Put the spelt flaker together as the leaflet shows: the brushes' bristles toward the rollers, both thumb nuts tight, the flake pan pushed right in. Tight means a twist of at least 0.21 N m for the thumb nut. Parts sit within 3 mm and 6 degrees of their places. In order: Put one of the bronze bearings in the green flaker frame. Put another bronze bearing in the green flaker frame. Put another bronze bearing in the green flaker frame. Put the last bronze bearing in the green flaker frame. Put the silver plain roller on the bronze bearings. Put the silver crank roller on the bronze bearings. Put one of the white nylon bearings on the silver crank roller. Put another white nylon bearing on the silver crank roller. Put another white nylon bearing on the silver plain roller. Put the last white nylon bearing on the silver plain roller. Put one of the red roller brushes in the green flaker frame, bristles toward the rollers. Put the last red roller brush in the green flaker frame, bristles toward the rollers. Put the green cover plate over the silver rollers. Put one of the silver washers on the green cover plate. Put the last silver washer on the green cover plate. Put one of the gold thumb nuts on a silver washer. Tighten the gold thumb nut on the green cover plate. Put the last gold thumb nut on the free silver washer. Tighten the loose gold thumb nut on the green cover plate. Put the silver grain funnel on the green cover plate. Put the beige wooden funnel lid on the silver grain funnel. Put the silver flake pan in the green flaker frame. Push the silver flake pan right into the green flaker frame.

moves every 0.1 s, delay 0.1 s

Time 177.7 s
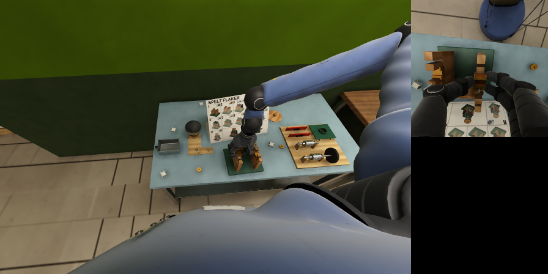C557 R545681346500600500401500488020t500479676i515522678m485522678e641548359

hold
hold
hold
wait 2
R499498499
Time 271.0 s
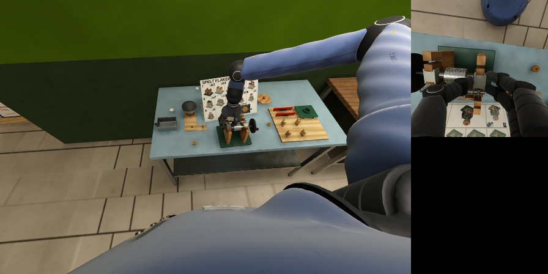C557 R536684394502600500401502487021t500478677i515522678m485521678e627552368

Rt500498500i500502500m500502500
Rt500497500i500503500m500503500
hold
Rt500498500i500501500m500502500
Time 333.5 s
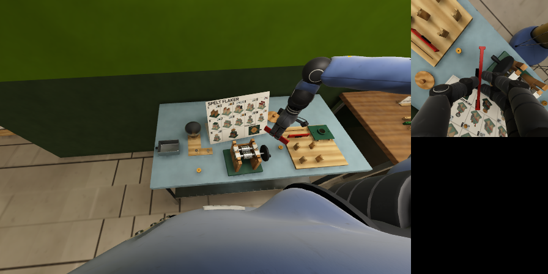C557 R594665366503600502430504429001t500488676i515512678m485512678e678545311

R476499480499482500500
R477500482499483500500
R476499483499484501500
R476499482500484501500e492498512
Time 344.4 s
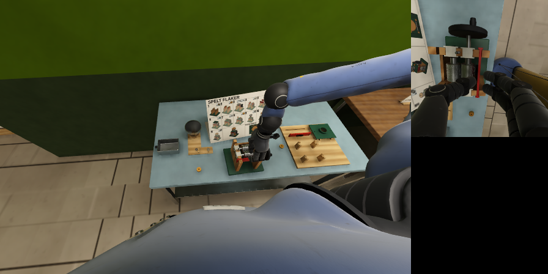C557 R560672340500600498512498401013t500481677i515517678m485517678e658547342

R511479506t500499500i500501500m500501500e515486482
R522487512500501499500
R531494518i500502500m500502500
R537499520500501500500t500499500i500501500m500501500
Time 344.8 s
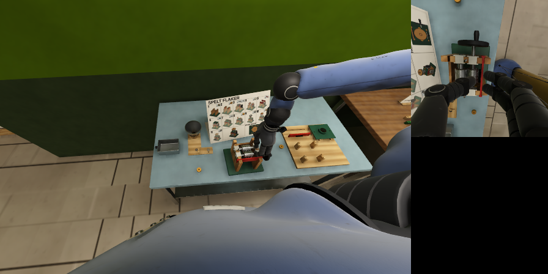C557 R567666344501600498512498401014t500481677i515518678m485518678e664542335

R538498522t500498500i500501500m500501500
R538498522501501500500t500499500i500501500m500501500
R537499521501501499500t500498500
R537499521501501499500t500499500i500501500m500501500
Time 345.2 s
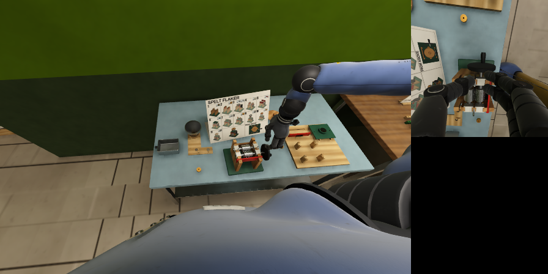C557 R583666354500600498510498401017t500479677i515519678m485519678e675544318

R537499521i500502500m500502500
R538498521500501499500t500499500
R538498521500502499500
R537499521t500499500m500501500
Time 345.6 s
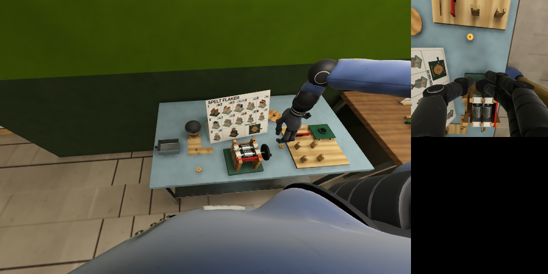C557 R600666364500600498509498400020t500478677i515521678m485521678e681546306

R537500521
R536503520
R535508519
R536512519
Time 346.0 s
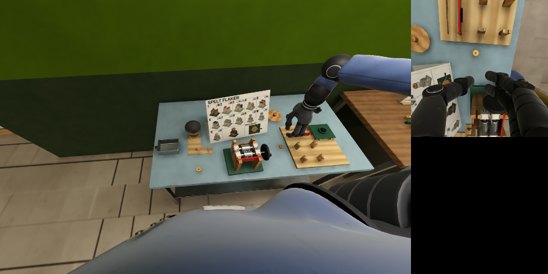C557 R616667373500600497508497400021t500478677i515521678m485521678e684547300

R536513519
R536513519
R535512519
R535512519
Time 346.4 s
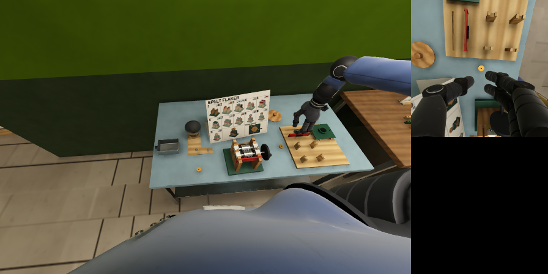C557 R633674381500600497508497400021t500477677i515521678m485521678e684548298

R534512519
R535513518
R535513518
R533513518
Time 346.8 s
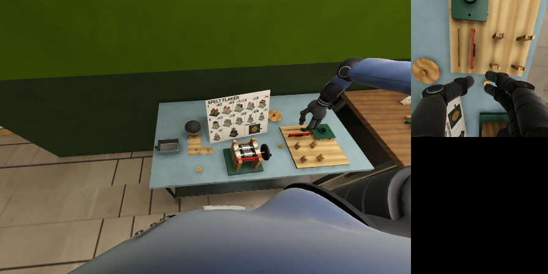C557 R648680390500600497508497400021t500477677i515521678m485521678e683549300

R530514515
R522517511e495498514
R514521506e493501513
R506523503
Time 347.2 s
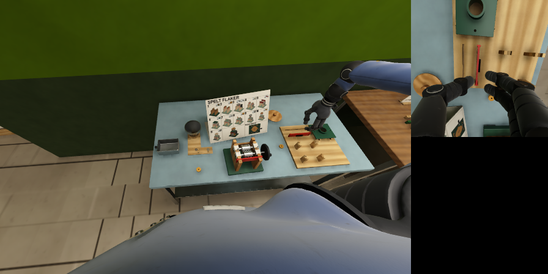C557 R660687396500600497508497400021t500477677i515521678m485521678e681549304

R501526499
R499523498
R499519498501501500500
R499515498
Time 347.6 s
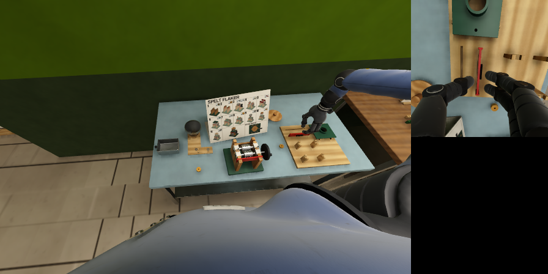C557 R661698396500600497508497400021t500477677i515521678m485521678e679551309

R499512499501500500500
R499508498
R499505498
R499502499
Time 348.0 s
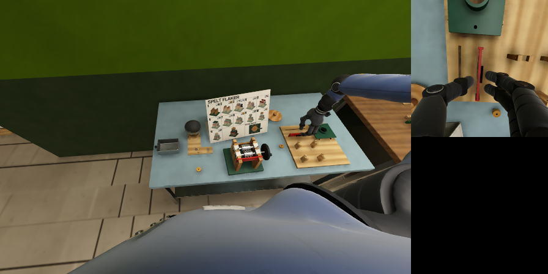C557 R661703396500600498507498400021t500477677i515521678m485521678e678552311

hold
hold
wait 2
R499499499
R499501499m500499500
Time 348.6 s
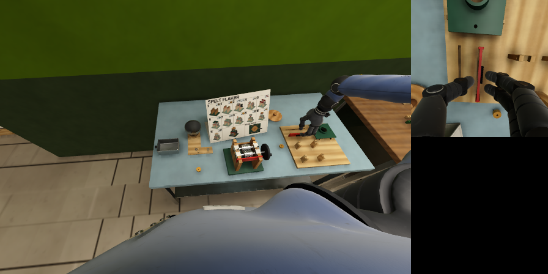C557 R661704397500600498507498400021t500477677i515521678m485521678e678553311

R499504499
R499505499t500501500i500499500
R500505499
R500505499
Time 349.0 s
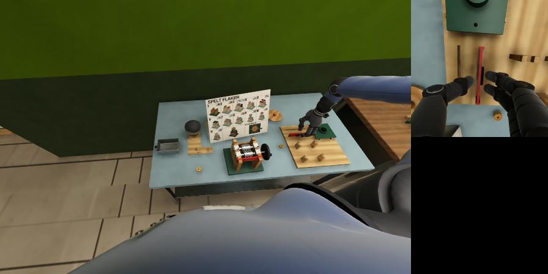C557 R661707397500600498507498400020t500478677i515521678m485521678e678553312

R499505499
R499504498m500499500
R499502498
R499501498
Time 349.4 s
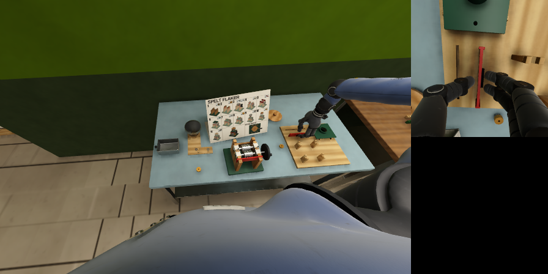C557 R661709397500600498507498400019t500478677i515520678m485520678e677554313

hold
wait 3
R499499499
R499499500
hold
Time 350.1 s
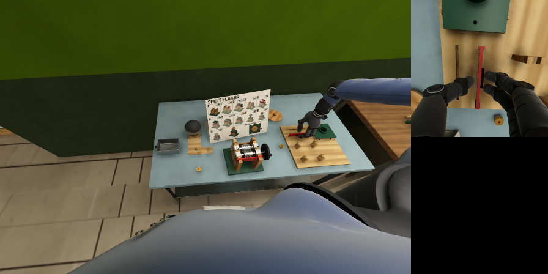C557 R661710397500600498507498400019t500478677i515520678m485520678e677555314

R500498499
hold
hold
hold
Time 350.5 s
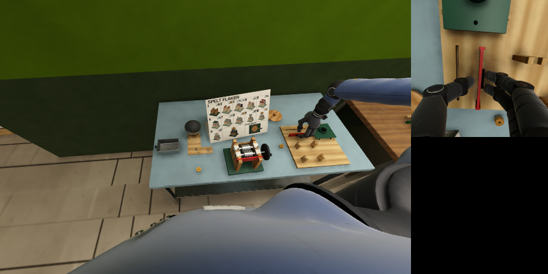C557 R661710397500600498507498400019t500478677i515520678m485520678e677555314

hold
Rt500505500i500494500m500495500
hold
Rt500506500i500494500m500495500
Rt500506500i500494500m500495500
Rt500505500i500494500m500495500
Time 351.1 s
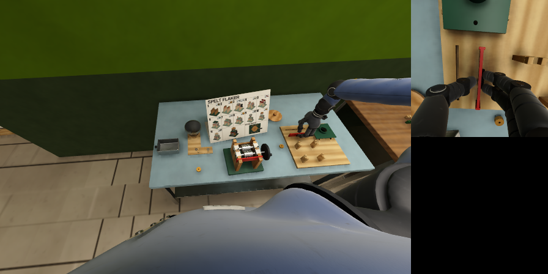C557 R661710397500600498507498400009t500483677i515515678m485515678e677555314

Rt500506500i500494500m500495500
Rt500501499i500499499m500498499
Rt500504498i500496498m500497499
Rt500508496i500493496m500494497
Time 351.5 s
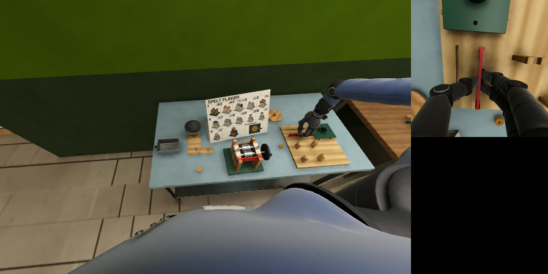C557 R661710397500600498507498400003t500487678i515512679m485512679e677555314

Rt500511495i500491496m500492496
hold
Ri500490496
hold
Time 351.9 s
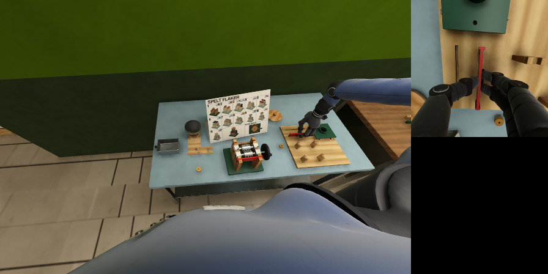C557 R661710397500600498507498400002t500488676i515512679m485512678e677555314

hold
R499496500
R499495499
R499493499
R499492500
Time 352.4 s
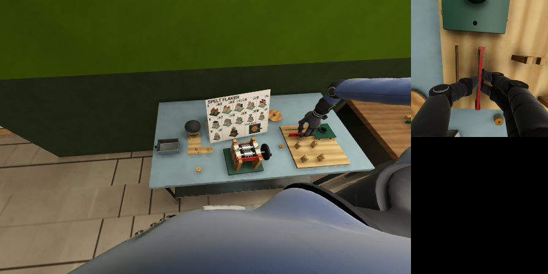C557 R661710397500600498507498400002t500488676i515512679m485512678e677555314

R498492500
R498492499
R499493498
hold
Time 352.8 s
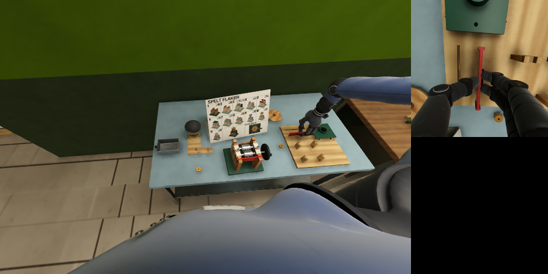C557 R661707397500600498507498400001t500488676i515512678m485512678e677554312

R499496499
hold
hold
hold
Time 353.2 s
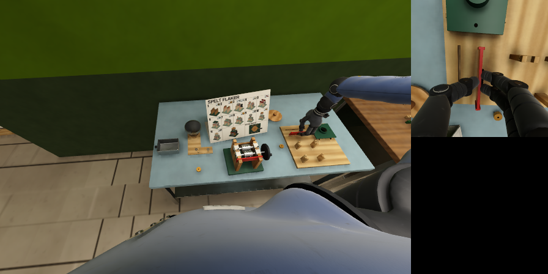C557 R661706397500600498507498400001t500488676i515512678m485512678e678554312

R499496499
R499492499
R500488499
R500485498e501495498
R500482497e501494498
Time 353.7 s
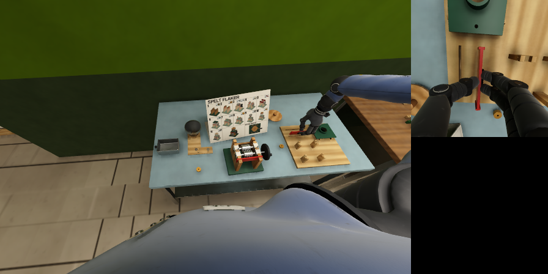C557 R661704397500600498507498400001t500488676i515512678m485512678e678553311

R499479498
R499476499
R499474499
R497471498
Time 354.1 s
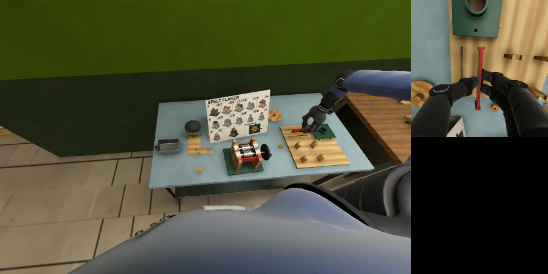C557 R661696397500600498507498400001t500488676i515512678m485512678e680551307

R493470497
R483472495499500500500
R473476491498499500500t500508497m500492497
R468479490497499500500
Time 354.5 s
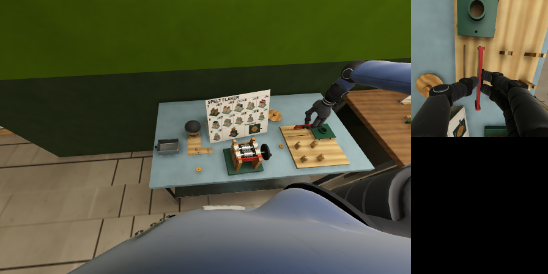C557 R658684396500600498507498400001t500488676i515512678m485512678e682549303

R467481490497499499500
R466481490
R466481489497499500500
R467481489
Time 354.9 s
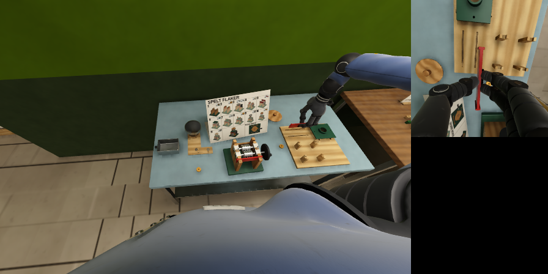C557 R644676392501600496509496400001t500488676i515512678m485512678e682548303

R467480490497499500500e496494511
R466480489e494492512
R465480490497499500500
R465482489
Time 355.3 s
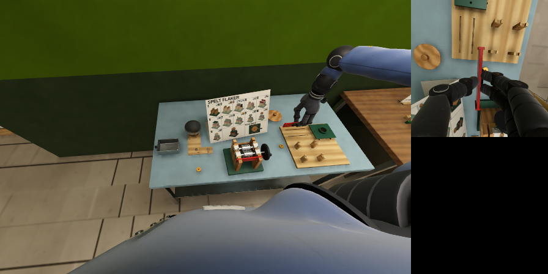C557 R630668388502600493510493401001t500488676i515511678m485512678e680546307

R465484490498500501500
R465489488498500501500
R464494488
R463497487
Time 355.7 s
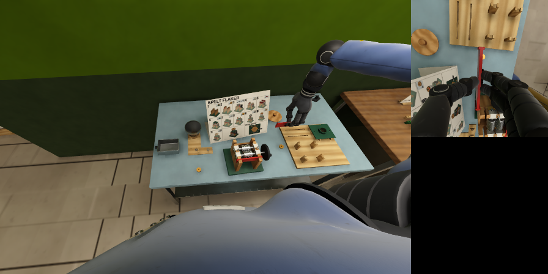C557 R615663384501600490511490401001t500488676i515511678m485512678e678545312

R463498487
R462498487
R462498487
R462499487
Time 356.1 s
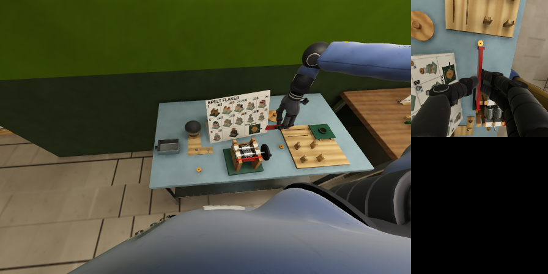C557 R600663379501599490511490401001t500488676i515511678m485512678e674545319

R463499487
R463498487
R463498488
R464498488
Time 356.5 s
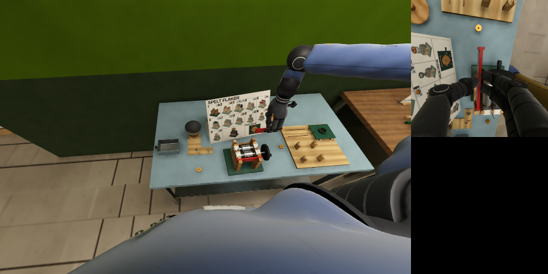C557 R584663374501599490511490401001t500488676i515511678m485512678e669546328

R465498488
R467498489
R469499489
R471500490e478475523
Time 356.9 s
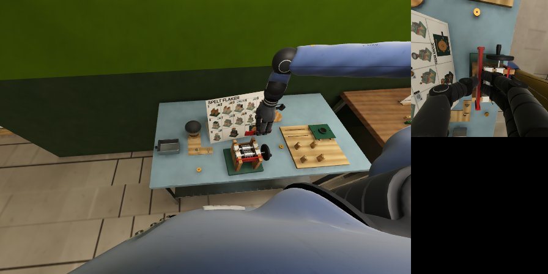C557 R569662369501599490511490401001t500488676i515511678m485512678e662547338

R474500491e477468523
R479501493e481477518
R485505495
R493512495
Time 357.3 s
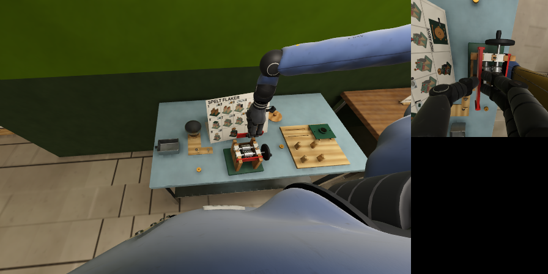C557 R559663366502599490511490401001t500488676i515511678m485512678e653538347

R497513498
R499513499
R499512499
R498509498
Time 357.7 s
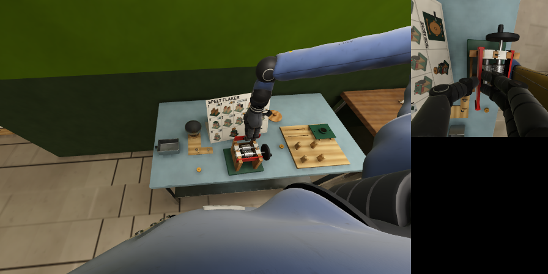C557 R557669365501599489511489401001t500488676i515511678m485512678e651541350

R498507498
R499505498
R500504499
hold
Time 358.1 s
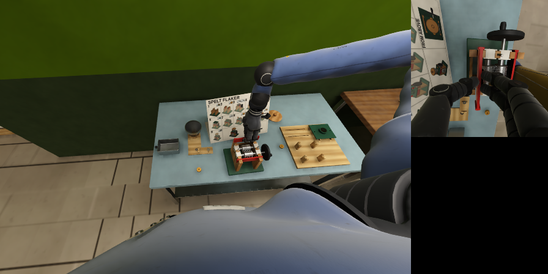C557 R557673365501599489511489401001t500488676i515511678m485512678e650543350

hold
hold
R498499500
R498500500499500499500
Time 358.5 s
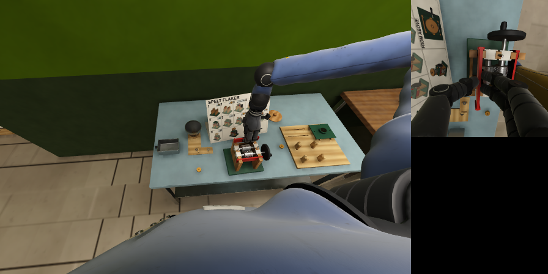C557 R557674365501599490511489401001t500488676i515511678m485512678e650544350

hold
hold
R499498499
hold
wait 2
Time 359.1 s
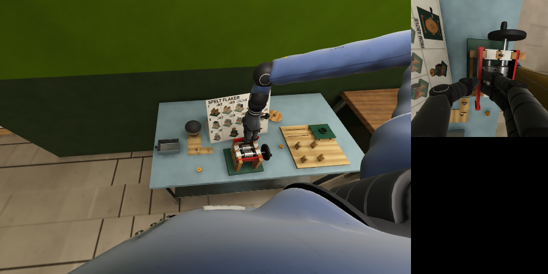C557 R557674366502599489511488401001t500488676i515511678m485512678e649544351

R499500499
hold
R499500498
R499500498
hold
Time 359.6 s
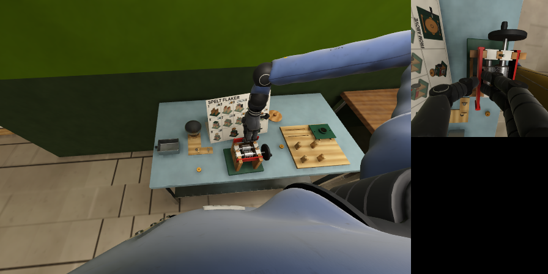C557 R557675366502599488511488401001t500488676i515511678m485512678e649544351

R499500499
R499500499
R499501499
hold
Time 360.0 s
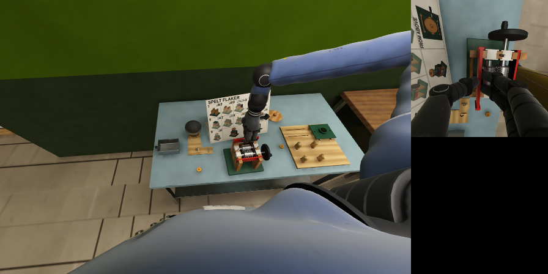C557 R557675366502599488511488401001t500488676i515511678m485512678e649544351

R499500499
R499500499
hold
R499500499
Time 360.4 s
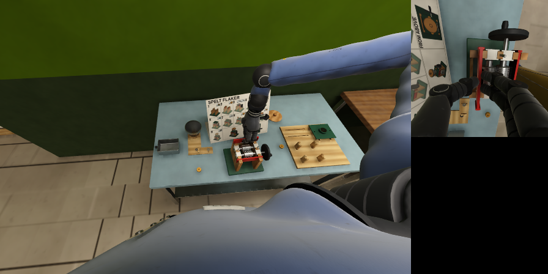C557 R557676366502599488511488401001t500488676i515511678m485512678e649545352

hold
Ri500490495
hold
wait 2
R499500498
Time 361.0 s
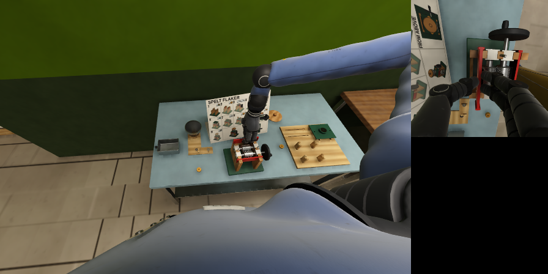C557 R557676366502599488511488401001t500488676i515511678m485512678e649545352

R499501498
R499501498
R499501498
R499502498
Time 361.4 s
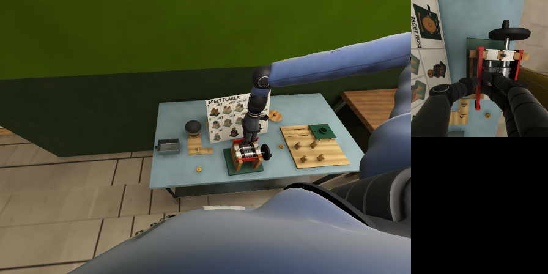C557 R557677366502599488511488401001t500488676i515511678m485512678e649546352

R499502499
R499501499
R499501499
R500501499e502499499
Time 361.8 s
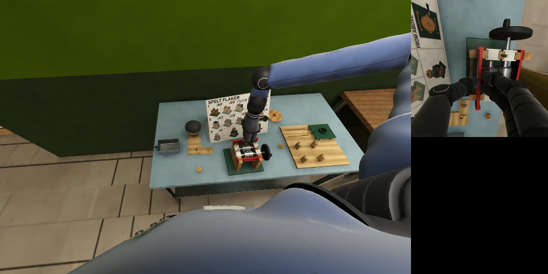C557 R556679366502599488511488401001t500488676i515511678m485512678e648546352

R500502499
R499502499
R499502499
R499501499
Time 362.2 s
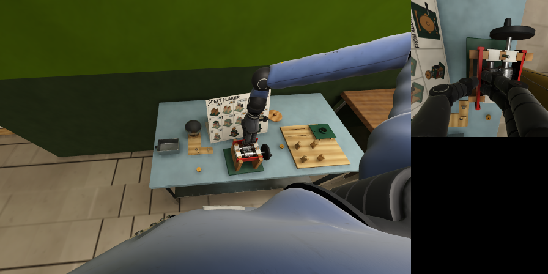C557 R557680366502599488511488401001t500488676i515511678m485512678e648546352

R499501499
R499502499
hold
R499500499
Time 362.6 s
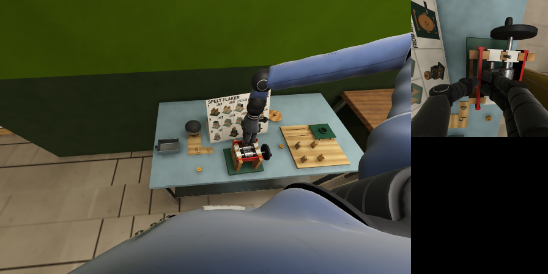C557 R557681366502599488511488401001t500488676i515511678m485512678e648547353

R499500499
hold
hold
hold
Rt500504499i500495499m500496499
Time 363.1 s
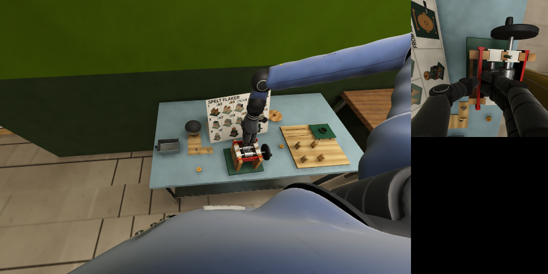C557 R557682366502599488511488401001t500488676i515511678m485512678e648547353

R499498499t500499500i500499500m500499500
R499497498t500499500i500502500m500502500
R499496498t500497500i500503500m500503500
Rt500497499i500504499m500504499
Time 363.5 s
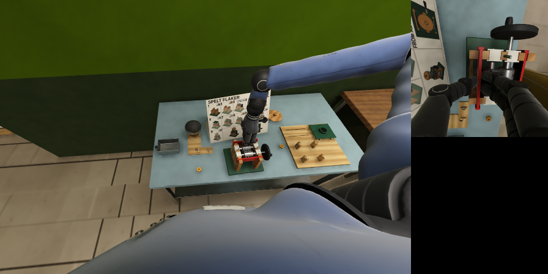C557 R557681366502599488511488401004t500486677i515512678m485513678e648547353

hold
Rt500497500i500503500m500502500
hold
hold
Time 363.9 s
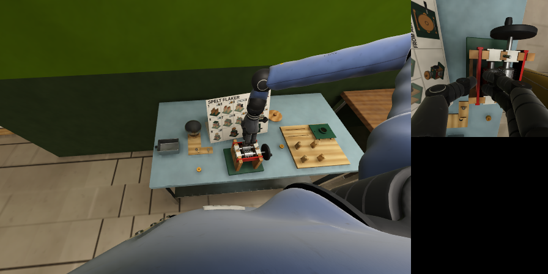C557 R557681366502599489511488401011t500483676i515516678m485516678e648547352

R499495499m500501500
R499490499
R499485499
R499482498
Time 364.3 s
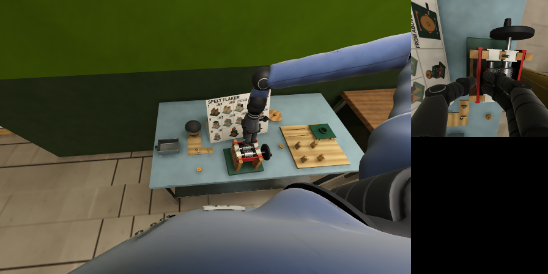C557 R557678366502599489511489401012t500482677i515517678m485517678e648546352

R499478498
R501474499t500497500i500503500m500502500e507488493
R507475501e512487489
R515480503501500500500t500496500i500504500m500504500e517490483
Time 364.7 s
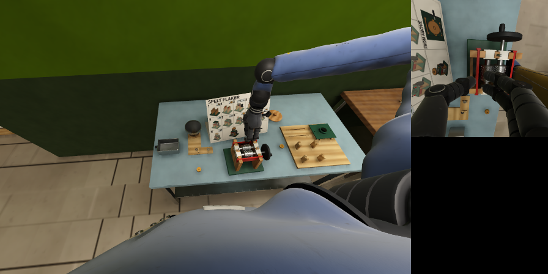C557 R557669366501599489511489401015t500480677i515518678m485518678e650541350

R527488506t500493500i500507500m500507500
R538495509502501500500t500496500i500504500m500504500
R544498510502501500500t500489500i500511500m500511500
R548498511503501500500t500497500i500504500m500504500
